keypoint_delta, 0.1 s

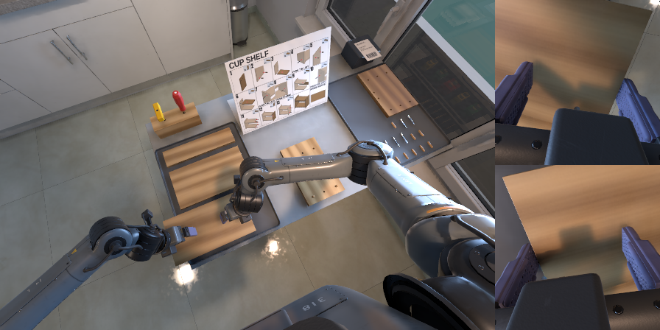R -39 783 84, -20 97 -9, -90 -22 -38, 94. L -232 775 3, 15 99 6, -91 16 -39, 94. Base. Camera 834, 0 94 33, 100 0 0

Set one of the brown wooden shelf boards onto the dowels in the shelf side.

R484501493490500496499496500 L483497493 B500500500
